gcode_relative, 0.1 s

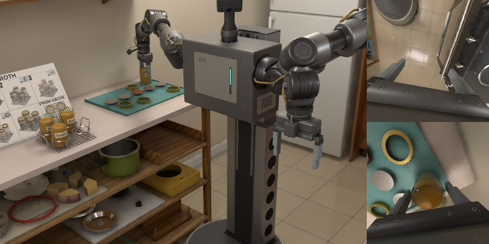R -211 -842 72, 0 0 -100, -29 -96 0, 85. L 374 510 228, 0 0 -100, 0 100 0, 110. Base. Camera 1330 1070 801, -63 -67 -39, -71 70 -4

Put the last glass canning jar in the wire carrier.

G4 P0
